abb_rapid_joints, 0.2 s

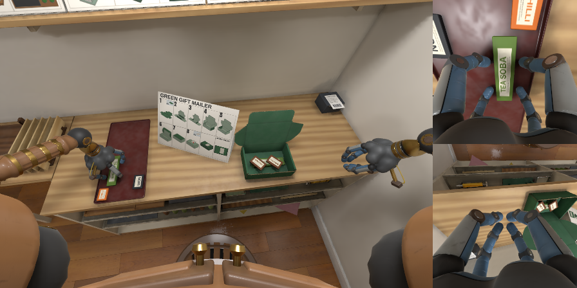R joints 106 64 -98 109 79 -77 -51, 485 -562 195, 22 28 -93, 56 75 36, 18, tips 0 -19 179, 18 0 178, 0 19 178, -19 0 179. L joints 82 73 -122 95 68 -62 -13, 514 549 24, -1 0 -100, -81 59 0, 90, tips 0 55 179, 55 0 179, 0 -55 179, -55 0 179. Torso joints 541. Base. Head 1 57. Camera 104 1 922, 54 1 -84, 2 -100 0
T_ROB_R: MoveAbsJ [106.5,64.2,-98.1,109.3,78.8,-77.5,-50.5], vmax, fine, tool0;
T_ROB_R: g_MoveTo 18.3;
T_ROB_R: Set_thumb [0.0,-19.2,179.2];
T_ROB_R: Set_index [18.4,-0.1,178.3];
T_ROB_R: Set_middle [0.1,18.7,178.4];
T_ROB_R: Set_ring [-18.9,0.1,179.1];
T_ROB_L: MoveAbsJ [82.4,73.1,-121.7,95.0,68.1,-61.8,-13.2], vmax, fine, tool0;
T_ROB_L: g_MoveTo 89.8;
T_ROB_L: Set_thumb [0.0,54.7,179.2];
T_ROB_L: Set_index [55.4,-0.2,179.1];
T_ROB_L: Set_middle [0.0,-54.7,178.7];
T_ROB_L: Set_ring [-54.9,-0.2,179.1];
Set_torso [541.5];
Set_base [0.0,0.0,0.0];
Set_head [1.2,57.3];

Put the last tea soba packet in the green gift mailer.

T_ROB_R: g_MoveTo 18.7;
T_ROB_R: Set_index [18.7,-0.1,178.5];
T_ROB_R: Set_middle [0.1,19.0,178.6];
T_ROB_R: Set_ring [-19.2,-0.4,179.1];
T_ROB_L: MoveAbsJ [82.3,72.6,-121.9,94.5,67.5,-61.5,-13.1], vmax, fine, tool0;
T_ROB_L: g_MoveTo 90.0;
T_ROB_L: Set_thumb [0.0,54.8,179.2];
T_ROB_L: Set_index [56.0,-0.2,179.1];
T_ROB_L: Set_middle [-0.3,-54.2,178.6];
T_ROB_L: Set_ring [-55.0,0.0,179.3];
Set_base [0.0,0.2,0.0];
